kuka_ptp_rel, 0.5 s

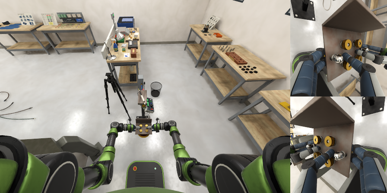R joints 2 1 65 80 -84 58, 447 -37 86, 13 62 -78, 7 -79 -61, 24, tips 0 -19 146, 12 26 149, -12 18 147. L joints 6 -2 68 79 -85 57, 445 63 90, 18 -61 -78, -5 -79 61, 23, tips 0 18 145, 12 -26 148, -12 -18 147. Torso joints 845. Base. Head 0 52. Camera 112 0 1024, 62 0 -79, 0 -100 0

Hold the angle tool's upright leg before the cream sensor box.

R: PTP_REL {A1 -0.02, A2 0.83, A3 -1.29, A4 0.02, A5 0.05, A6 -0.20}
R: GRIP(9.0)
R: SET_middle({middle_x 0.0, middle_y 0.7, middle_z 0.1})
L: PTP_REL {A1 -0.07, A2 0.80, A3 -1.19, A4 0.01, A5 0.10, A6 -0.13}
L: GRIP(7.6)
SET_base({forward 12.5, left 0.0, turn_left 0.00})
